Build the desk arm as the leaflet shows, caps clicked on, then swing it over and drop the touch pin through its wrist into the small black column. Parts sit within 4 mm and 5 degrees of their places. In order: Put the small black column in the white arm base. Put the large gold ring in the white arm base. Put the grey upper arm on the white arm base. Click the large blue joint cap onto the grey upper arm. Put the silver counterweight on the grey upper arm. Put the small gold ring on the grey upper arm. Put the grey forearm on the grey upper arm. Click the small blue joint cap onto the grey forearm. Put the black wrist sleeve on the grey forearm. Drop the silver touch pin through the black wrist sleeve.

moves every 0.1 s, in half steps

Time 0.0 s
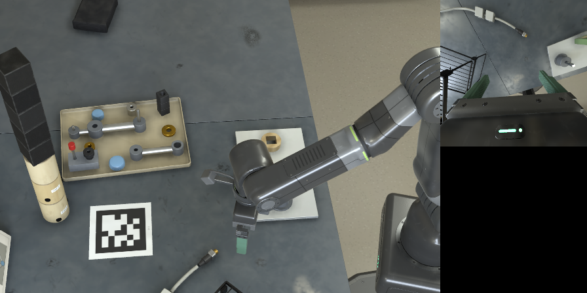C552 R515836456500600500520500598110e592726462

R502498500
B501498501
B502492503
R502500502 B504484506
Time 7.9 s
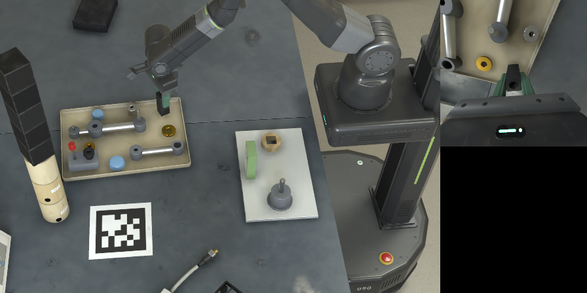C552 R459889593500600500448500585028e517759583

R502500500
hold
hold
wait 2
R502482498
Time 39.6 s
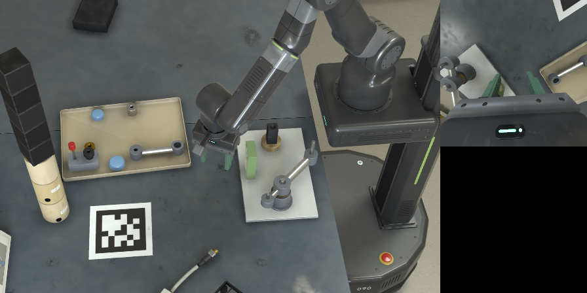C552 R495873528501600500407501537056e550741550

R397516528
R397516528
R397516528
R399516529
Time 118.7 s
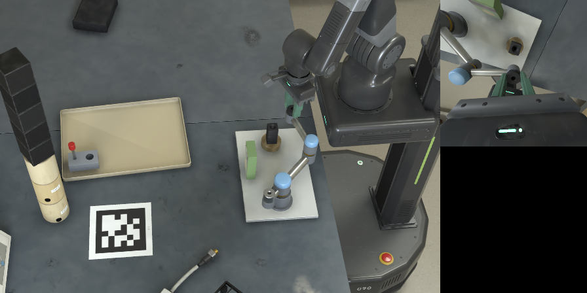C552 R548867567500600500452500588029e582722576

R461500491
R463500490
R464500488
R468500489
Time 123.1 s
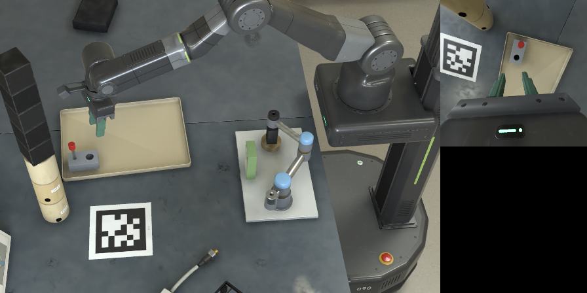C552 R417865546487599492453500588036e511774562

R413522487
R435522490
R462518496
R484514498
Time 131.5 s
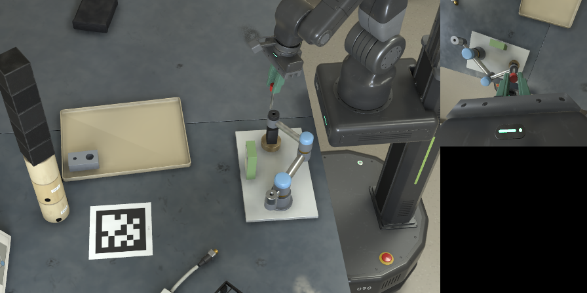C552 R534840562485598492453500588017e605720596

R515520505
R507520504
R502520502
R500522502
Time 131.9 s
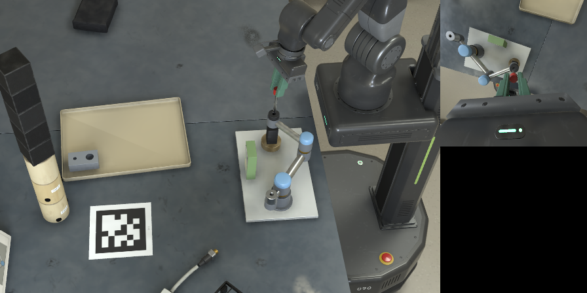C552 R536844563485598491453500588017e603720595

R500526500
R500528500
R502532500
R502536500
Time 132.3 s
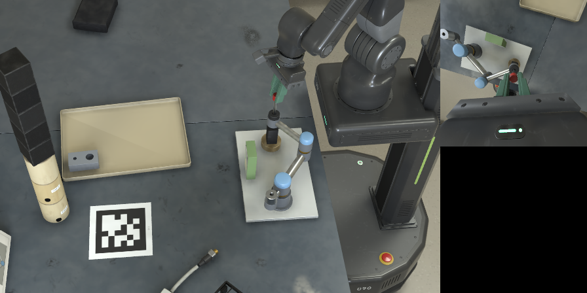C552 R536849563485598492453500588017e598720590

R500536500
R500534500
R502530500
R502528500
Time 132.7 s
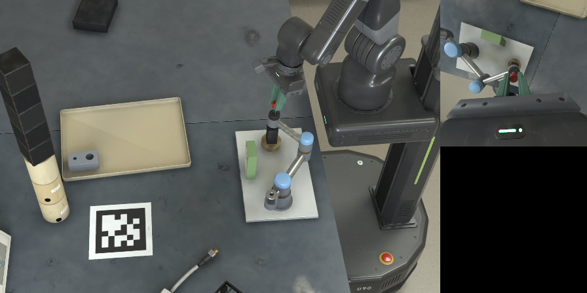C552 R536857563485598492453500588017e590721584

R502526500
R500524500
R500518500
R500512500
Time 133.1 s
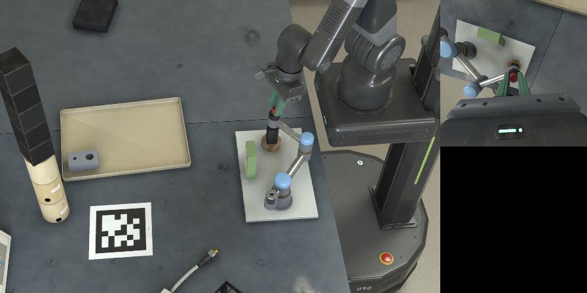C552 R536863563485598492453500588017e584722579

hold
hold
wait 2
R500500502500500500517
hold
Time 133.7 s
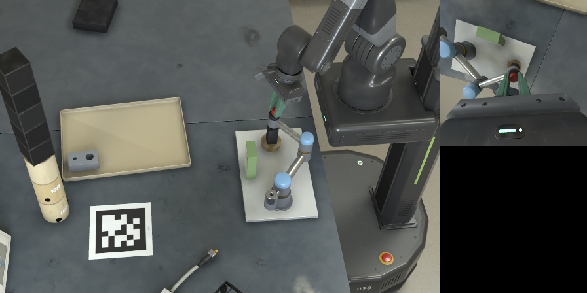C552 R536863563485598491453500588017e583722578

hold
hold
hold
hold
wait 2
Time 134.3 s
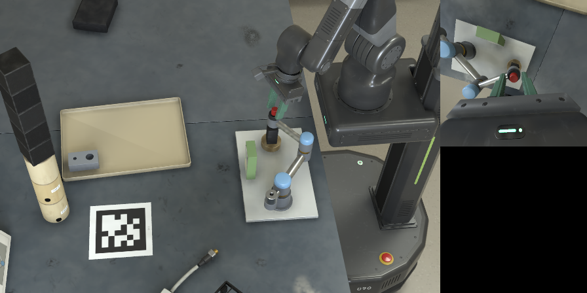C552 R536863563485598491453500588034e583722578

R502482500500500498500
R500460500503500497540
R500436500504500493540
R502424500507500489540
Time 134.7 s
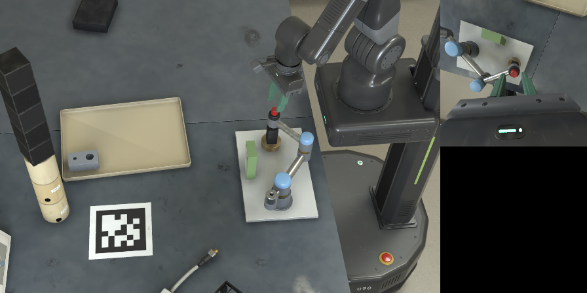C552 R536856563487599493453500588034e591720585

R502424502510500484540
R502436502510500482540
R498458500507500485540
R498478500504498491540
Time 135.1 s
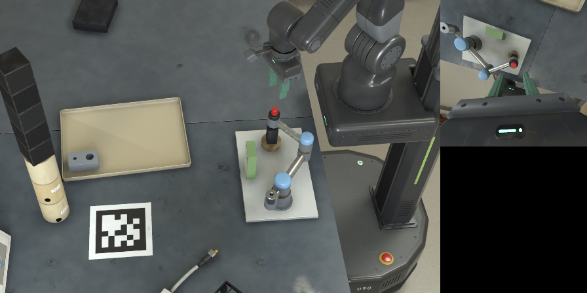C552 R536842563499600499452500588051e598720591

R500492500503500497540
hold
R500500500500500500500
R500500500
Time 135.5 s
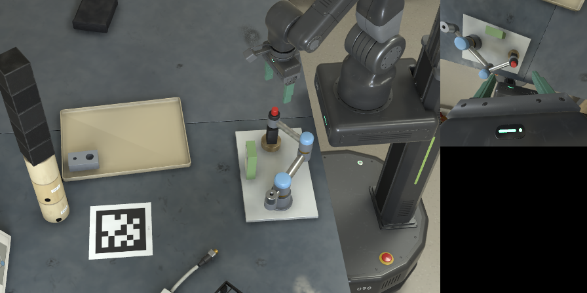C552 R536841563500600500452500588080e598720591

hold
hold
hold
hold
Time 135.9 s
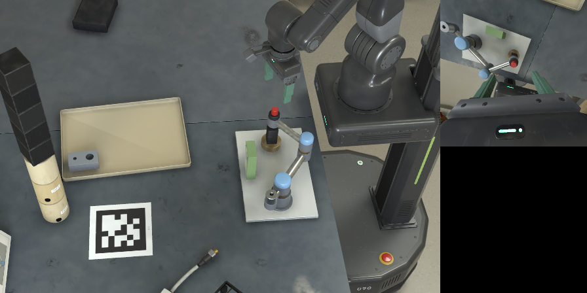C552 R536841563500600500452500588080e598720591

hold
hold
hold
hold
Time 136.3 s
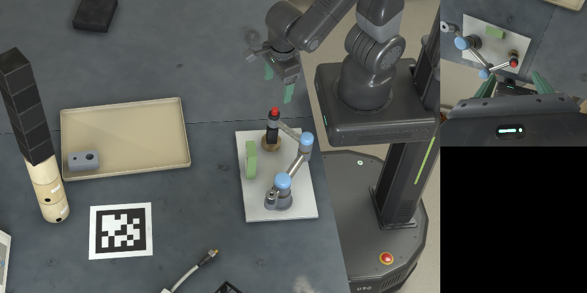C552 R536841563500600500452500588080e598720591

done
